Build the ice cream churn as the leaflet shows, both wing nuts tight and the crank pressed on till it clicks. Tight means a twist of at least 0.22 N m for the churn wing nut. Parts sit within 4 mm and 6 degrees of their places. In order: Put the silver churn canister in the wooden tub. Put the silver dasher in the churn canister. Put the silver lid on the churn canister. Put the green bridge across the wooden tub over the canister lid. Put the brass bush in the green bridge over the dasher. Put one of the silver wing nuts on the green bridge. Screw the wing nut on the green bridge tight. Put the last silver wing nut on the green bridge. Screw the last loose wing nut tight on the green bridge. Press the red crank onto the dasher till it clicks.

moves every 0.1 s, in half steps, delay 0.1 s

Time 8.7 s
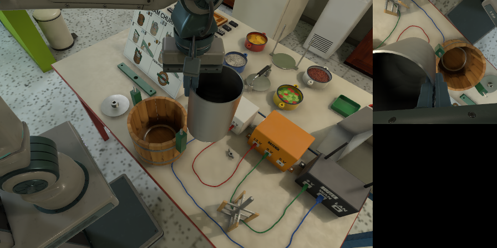C557 R505594333500600500400500497002e421530304

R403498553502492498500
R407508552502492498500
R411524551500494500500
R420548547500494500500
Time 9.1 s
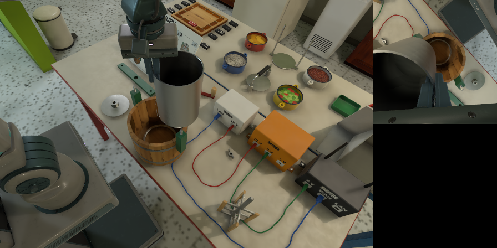C557 R482596345500600500400500490002e408530299

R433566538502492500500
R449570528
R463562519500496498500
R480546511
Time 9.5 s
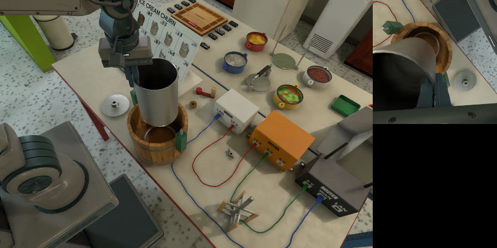C557 R468610353500600500401500486002e402530297

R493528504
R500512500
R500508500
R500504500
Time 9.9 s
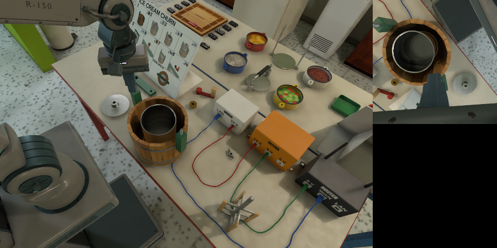C557 R466616354501600500401501485000e403530297

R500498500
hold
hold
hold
